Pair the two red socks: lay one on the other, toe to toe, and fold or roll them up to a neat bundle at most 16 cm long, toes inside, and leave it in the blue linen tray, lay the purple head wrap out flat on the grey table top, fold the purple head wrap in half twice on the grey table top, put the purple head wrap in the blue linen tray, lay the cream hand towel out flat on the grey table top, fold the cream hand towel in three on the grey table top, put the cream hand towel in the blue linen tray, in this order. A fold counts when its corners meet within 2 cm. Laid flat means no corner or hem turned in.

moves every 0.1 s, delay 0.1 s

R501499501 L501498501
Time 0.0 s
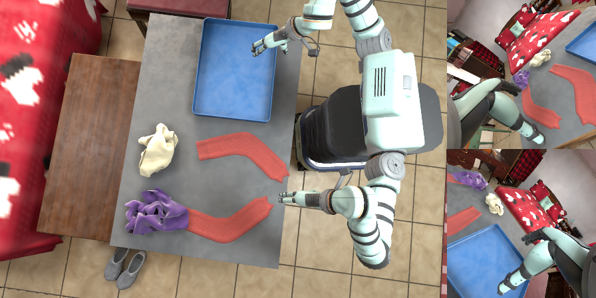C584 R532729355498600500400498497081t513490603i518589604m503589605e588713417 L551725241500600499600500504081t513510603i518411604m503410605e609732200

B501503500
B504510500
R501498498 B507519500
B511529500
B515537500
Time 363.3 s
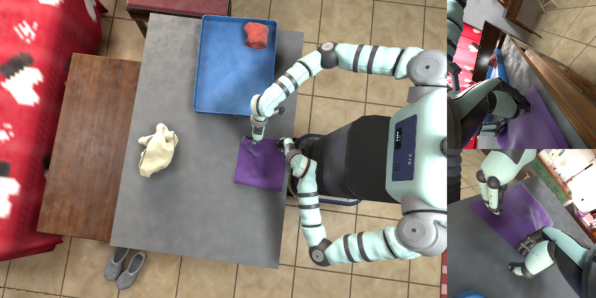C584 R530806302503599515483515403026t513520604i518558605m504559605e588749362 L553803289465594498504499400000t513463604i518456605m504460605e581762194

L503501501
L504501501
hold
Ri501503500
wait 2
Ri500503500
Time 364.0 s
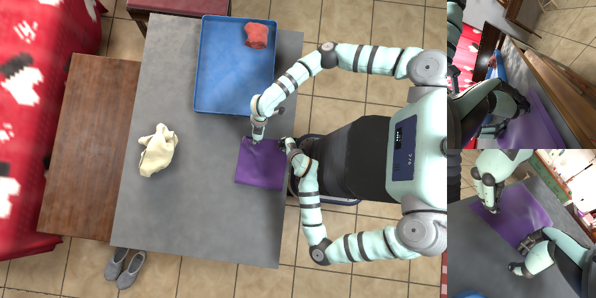C584 R530806302503599515483515403026t513520604i518558605m504559605e588749362 L554803290465594498504500400000t513463604i518457605m504460605e581763194

L502500500
Ri500503501 L503500501
Ri500503501 L503501501
L503501501
L503501501
L503501501
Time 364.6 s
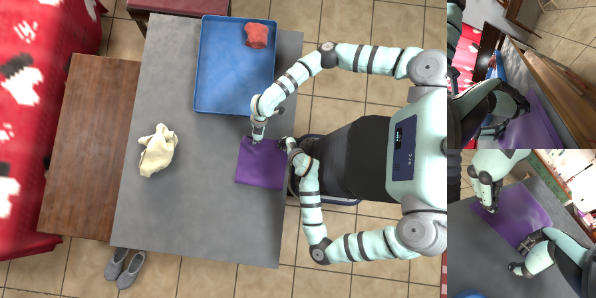C584 R530806302503599515483515403026t513520604i518559605m504559605e588749362 L555803290465594498504499400000t513463604i518457605m504460605e581763195

hold
hold
hold
R501494502 L501495499
R502487503 L501490498
R502482503i499500500 L501486498
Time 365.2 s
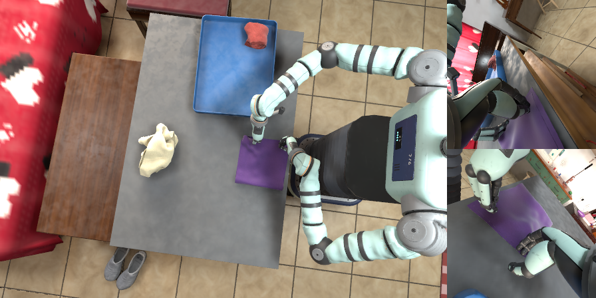C584 R530806302503599515483515403027t513520604i518560606m504559605e588749362 L556803290465594498504499400000t513463604i518457605m504460605e581763195

R503483502i500498500 L501486498
R502489501 L501491499
Ri500498500 Lm500501499
hold
R501499500
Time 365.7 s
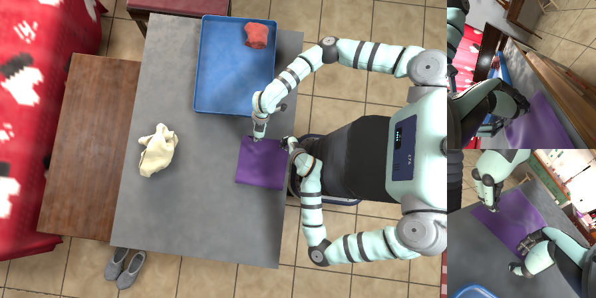C584 R530800303503599515483516403026t513520604i518559606m504559605e588746365 L556798290465594498504499400000t513463604i518456605m504460605e580761194

R501498499t500497500i500503500m500503500 L500498498t501491497i499505498
R499495491499500502500t500496500i500504500m500504500 L499495492500501500500t501498499i500500499m500496500
R497492481499500504500 L498492485501502500500t500511501i500489501m500487501
R493489472498499507500 L495489477501504500500t500519501i500485500m500479500
R490488465497499508500t500499500 L493488470500505500500t500521501i500486500
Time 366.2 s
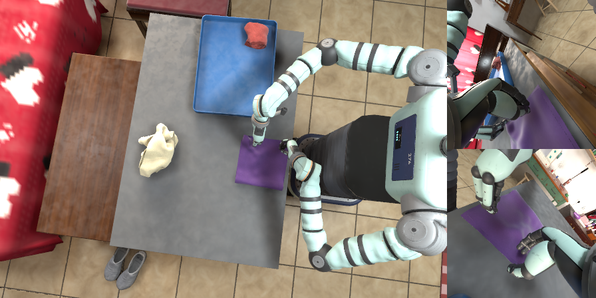C584 R529798298498599514482514403033t513517604i518562606m503562605e587746363 L555796285465594500502500400002t513466604i518451605m504452605e580759190

R489490462498499509500 L493489468500505500500t500514500i500489500m500489500
R490493461498499509500 L494492468500505499500
R490496461497499509500 L494496469500504499500i500497500
R490499461497499510500 L494499470500504500500
R490502461497500509500 L495501470500505500500
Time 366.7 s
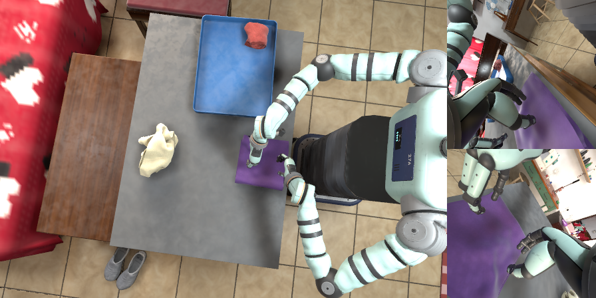C584 R521794276482598509483506402034t513516604i518563606m503563605e582746350 L551792267466594503493501400033t513483605i518437605m504438605e582747174

R490503463497500509500 L495502470500505500500
R491505465497500509500 L495504472499504500500
R492506469498500508500 L496505476499503500500
R495505476498500506500 L498504482500503500500
R497504485499500504500 L499502489
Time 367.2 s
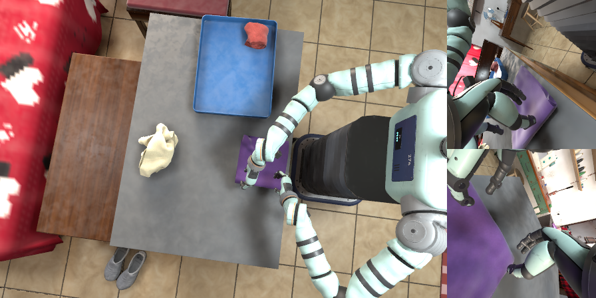C584 R515797256469595505483499402034t513516604i518563606m503563605e581747333 L548795252466594506485500401033t513484605i518437605m504438605e587738162

R499501494 L500501496
R501499499499500501500
L501498501
hold
hold
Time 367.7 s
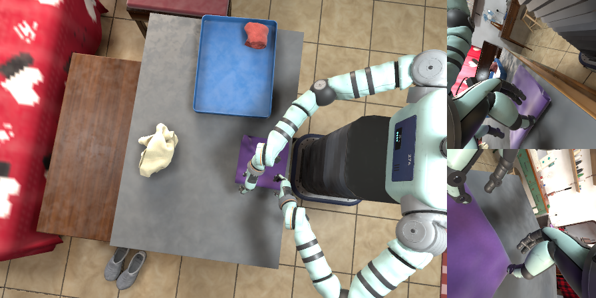C584 R514798253466594504483498402034t513516604i518563606m503563605e582748328 L548796250466594506484501401033t513484605i518437605m504438605e588737161

hold
R501499501t500501500i500498500 L501500501t500498500i500501500m500501500
R501501501499500500500t500505499i500495499m500499500 L502503501t500494499i500504499m500502499
R502503501t500502500i500497500m500498500 L503504501t500497500i500502500m500502500
R502504502499500501500t500502500i500498500m500499500 L503504501499501500500t500497500m500501500
R501504502498500501500t500505500i500497500m500498500 L502503501t500495499i500503500m500502500
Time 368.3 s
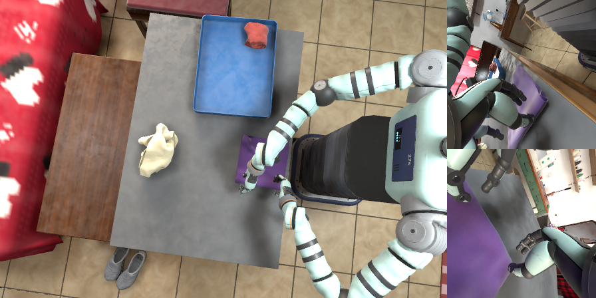C584 R514799253466594503483497402029t513519604i518559605m504561605e582748328 L548797250466594506483500401028t513480604i518440605m504439605e589738161

R501504501t500499500i500499500m500499500 L502503501t500499500i500501500m500501500
R501504501499500500500t500504499i500497499m500498499 L502504500t500502500i500501500
R501504501499500501500t500498500i500502500m500499500 L502504500
R502503501498500501500i500502500 L502504501
R502503501 L503504501
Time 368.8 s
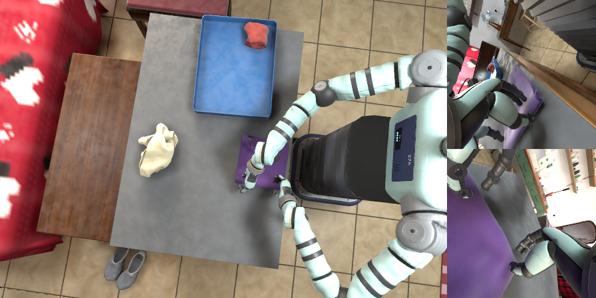C584 R514803253465594500483494402025t513521604i518558605m504560605e583750328 L549800250466594506483500401027t513480604i518441605m504441605e589739161

R501504502499500500500 L503504500
R501504502498500500500 L502504500
R501503501 L502503501
R502501501 L502502501
hold
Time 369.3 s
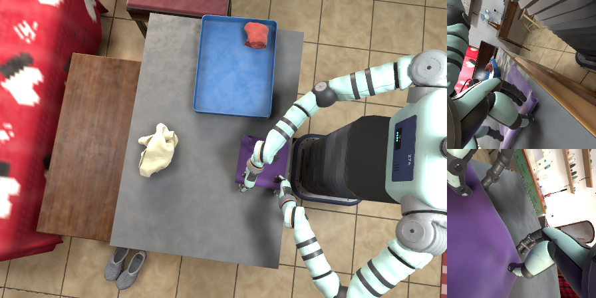C584 R514805253465594498483491402027t513520604i518559605m504560605e584752328 L549803250466594506483500401027t513481604i518441605m504440605e590741162

hold
L501499501
hold
Rt500504500i500495500m500495500 Lt500496500i500504500m500505500
R501498500
Ri500495500 Lt500496500i500504500m500505500
Rt500503500i500495500m500495500 Lt500496500i500505500m500505500
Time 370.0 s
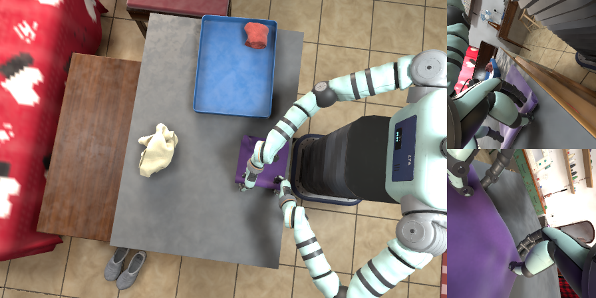C584 R514805253465594498483491402020t513522604i518555605m504555605e584752328 L549803250466594506483500401021t513478604i518444605m504445605e590741162

Rt500503500i500495500m500495500 Li500505500m500505500
R501499500i500495500 Lt500497500i500505500m500505500
Rt500503500i500495500m500495500 L500500501t500496500i500506500m500505500
R501498501499500500500t500503500i500495500m500495500 Lt500495500i500507500m500506500
R501498501t500504500i500494500m500495500 L500500500t500494500m500506500
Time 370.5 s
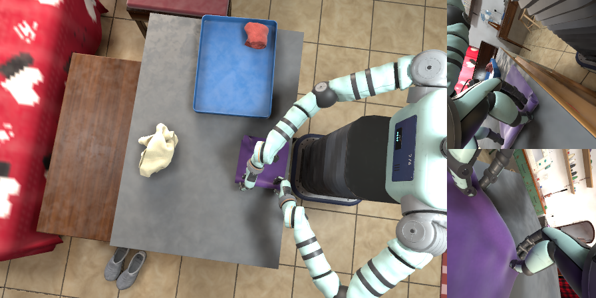C584 R514805253465594498483491402011t513526604i518549606m504549605e584752328 L549803250466594506483500401015t513476605i518448606m504450606e590741162

R501499500t500504500i500494500m500495500 Lt500499499i500502499m500507499
Rt500504500i500493499m500495500 L500501500500500501500m500508498
R501499501500500501500t500505500i500492498m500495500 L500501500m500507499
Rt500506500m500495500 Lm500505500
Rt500507500i500496499m500495500 Lt501496499i500504499m500500499
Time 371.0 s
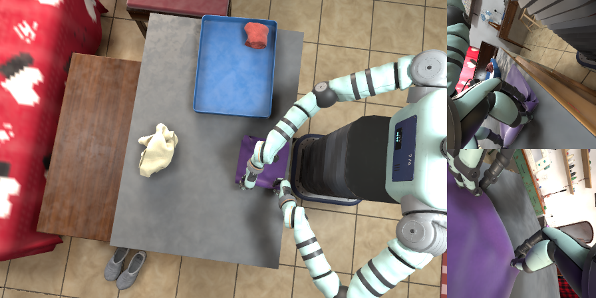C584 R514805253464593497483490402002t512528605i518543606m504542605e584752328 L549803250465594506483500401009t512476604i517449606m504459605e590742162

Rt501507500 Lt501492498i500506498m500500498
Rt501508500 Lt501488497i500509497m500501498
Rt501509499
Rt501507498i499496499m500498499
Rt501512496i499492497m500497498 Li500503499
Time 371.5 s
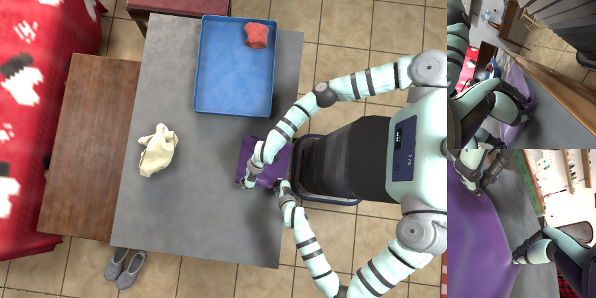C584 R514805253464593497483490402000t512534606i518542605m503539606e584752328 L549804250465594506483500401003t513472604i518455604m503459605e590742162

Rt502515495i498490496m501495497
hold
Li500503499
Rt502512496
hold
R501497501
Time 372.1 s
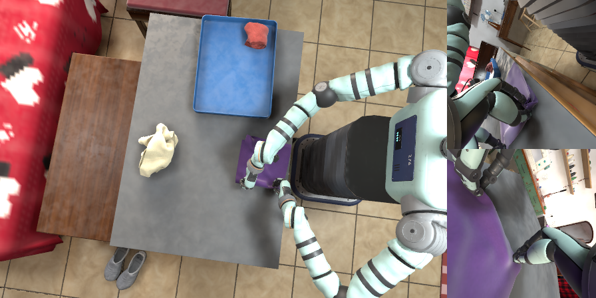C584 R514806253464593497483490402000t512537605i516539604m504539606e584752328 L549803250465594506483500401003t513472604i518455604m503459605e590742162

R501493501
R502490503
R502490507
R503492511
R504495513500499499500
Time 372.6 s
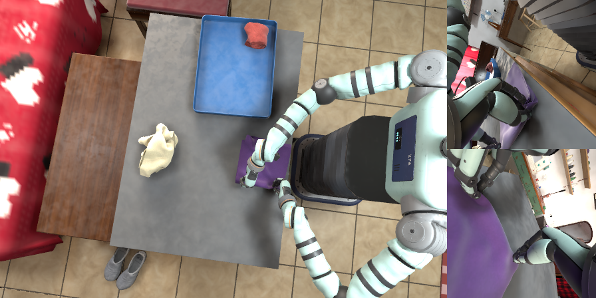C584 R514802255464593497483490402000t512537605i516539604m504539606e584752331 L549803250465594506483500401002t513472604i518455604m503459605e590742162

R503498515
R503498516500500500500t501500499i502503501m499503499
R504501514
R503506510
R502507506t501503499i500501500
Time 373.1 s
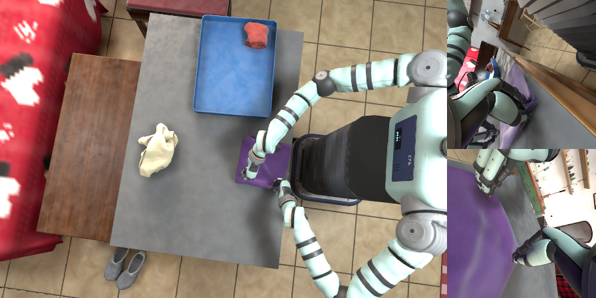C584 R516803262465594497483491402000t512536605i518540605m504541605e585754338 L549803250465594506483500401002t513472604i518455604m503459605e590742162

R502505504t501506498i500499499m500499499
R502503503t501507498
Rt501506498
Rt501504499i500501500m500499500
Rt501503499m500499500
hold
Rt501503499i500502501
hold
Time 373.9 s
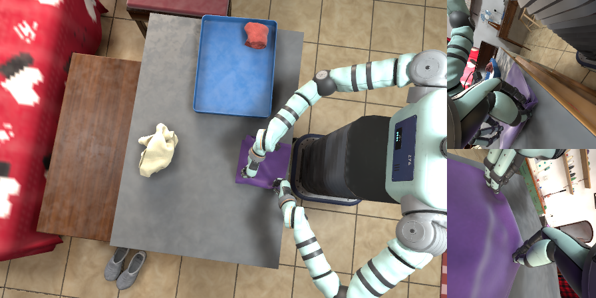C584 R516805264465594497483491402000t511537604i518538604m503541605e586755339 L549803250465594506483500401002t513472604i518455604m503459605e590742162

Rt502504499i500501500
Rt502513496i499491496m501493498
hold
hold
hold
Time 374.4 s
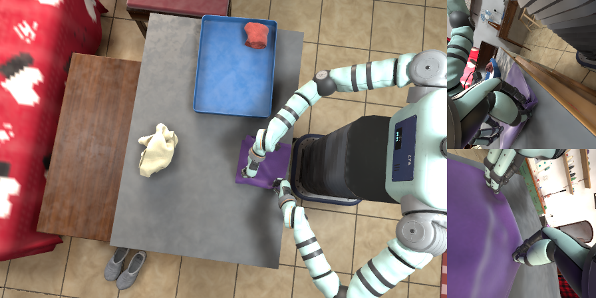C584 R516805264465594497483491402000t512539604i518539604m504540606e586755339 L549803250465594506483500401002t513472604i518455604m503459605e590742162

hold
Rt500498500i499503501m499502499
hold
R501499500m499502500
R501499499t502512496i499490496m500493498 L501499500
R501498497i499490496 L501499499
R501498496 L501498498
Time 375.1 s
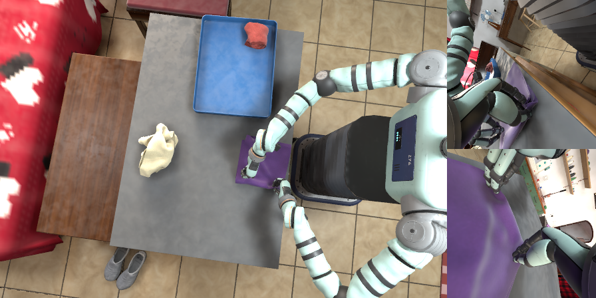C584 R516806263465594497483491402000t512538604i518541605m503541605e586755339 L549803250465594506483500401002t513472604i518455604m503459605e590742162

R500498495 L501498498t501492498
R500497495 L501498498i499503499
R500497496 L501498498m500503499
R500498497 L501498498
R501498497 L501498498500500499500i500504499
